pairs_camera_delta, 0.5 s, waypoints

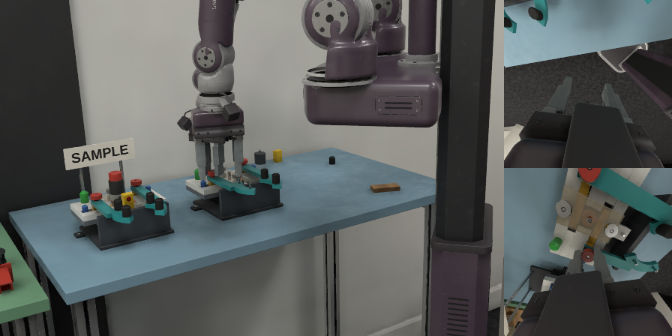R -95 4 1571, 4 96 28, 90 9 -43, 24. L -62 6 1262, 4 96 28, 98 -9 16, 60. Base. Camera 527, -5 -96 -27

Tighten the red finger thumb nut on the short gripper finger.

R: position x=+2 y=+1 z=+2 rotation rx=+0.7 ry=+19.5 rz=+5.7 grip=-23 | L: position x=+0 y=+0 z=+1 rotation rx=+0.0 ry=+0.2 rz=-0.3 | base forward=+0 left=+0 turn_left=+0.0
